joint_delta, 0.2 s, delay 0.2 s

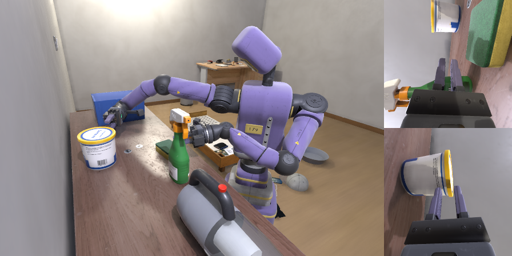R joints 153 66 117 57 -85 -100 -38, 307 -536 106, 96 28 -5, 5 1 100, 22. L joints 63 -13 -85 105 -9 -55 148, 285 -281 77, 48 -87 -14, -7 12 -99, 10. Torso joints 199. Camera 903 -52 413, -88 -25 -40, -28 96 3

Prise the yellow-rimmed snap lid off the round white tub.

R473503557467493535524500 L500500500501500500500501
